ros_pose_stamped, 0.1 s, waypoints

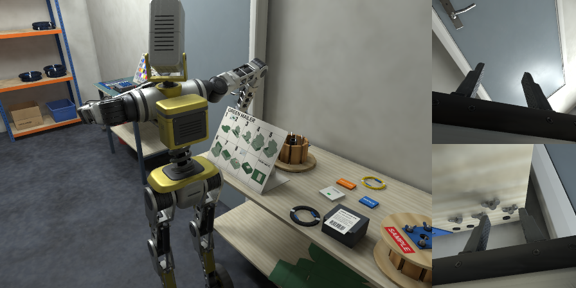R 252 -633 846, 8 -66 -75, 99 11 0, 48. L 411 -194 1204, 52 -85 0, 70 43 57, 62. Base. Camera -1041 467 1620, 75 -47 -46, -54 -84 -2
right_pose: {position: {x: 0.2521, y: -0.6327, z: 0.8459}, orientation: {x: 0.623, y: 0.697, z: -0.236, w: 0.266}}
right_gripper: {position: 0.0477}
left_pose: {position: {x: 0.4113, y: -0.1935, z: 1.2045}, orientation: {x: 0.515, y: 0.483, z: -0.145, w: 0.693}}
left_gripper: {position: 0.0624}
base: {forward: 0.0000, left: 0.0000, turn_left: 0.000}

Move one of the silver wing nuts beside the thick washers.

right_pose: {position: {x: 0.2267, y: -0.6425, z: 0.8459}, orientation: {x: 0.635, y: 0.686, z: -0.241, w: 0.262}}
left_pose: {position: {x: 0.4075, y: -0.2030, z: 1.2045}, orientation: {x: 0.520, y: 0.478, z: -0.153, w: 0.691}}
base: {forward: 0.0000, left: 0.0000, turn_left: 0.019}
